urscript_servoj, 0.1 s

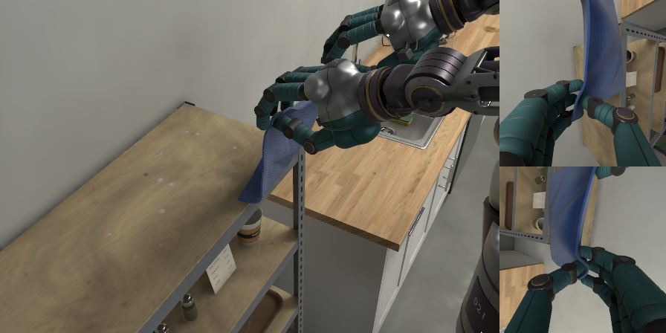R joints 14 -45 16 144 -54 34 56, 430 -396 1725, 73 -40 -55, 47 -27 84, 2, tips 0 -9 231, 37 1 231, 0 21 236, -37 7 231. L joints 2 10 42 117 -13 14 -12, 607 -225 1727, 50 -68 -54, -31 44 -84, 0, tips 0 5 227, 37 -9 231, 0 -23 235, -37 -10 231. Torso joints 439. Camera 805 569 2309, -12 -75 -65, -98 21 -6
servoj([0.2363, -0.7886, 0.2734, 2.5132, -0.9399, 0.5972, 0.9824]) # right
rq_move(252) # right
set_thumb([0.000, -0.009, 0.231]) # right
set_index([0.037, 0.001, 0.231]) # right
set_middle([0.000, 0.021, 0.236]) # right
set_ring([-0.037, 0.007, 0.231]) # right
servoj([0.0430, 0.1815, 0.7347, 2.0397, -0.2291, 0.2359, -0.2127]) # left
rq_move(255) # left
set_thumb([0.000, 0.005, 0.227]) # left
set_index([0.037, -0.009, 0.231]) # left
set_middle([0.000, -0.023, 0.235]) # left
set_ring([-0.037, -0.010, 0.231]) # left
set_torso([0.439])

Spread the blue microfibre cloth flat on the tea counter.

servoj([0.2105, -0.8723, 0.1629, 2.5287, -0.9602, 0.6090, 0.8908]) # right
rq_move(255) # right
set_thumb([0.000, 0.006, 0.223]) # right
set_index([0.037, -0.001, 0.230]) # right
set_middle([0.000, 0.006, 0.230]) # right
servoj([-0.0666, 0.1873, 0.7160, 2.0638, -0.4571, 0.2015, 0.0663]) # left
set_thumb([0.000, -0.003, 0.223]) # left
set_index([0.037, -0.008, 0.231]) # left
set_middle([0.000, -0.009, 0.231]) # left
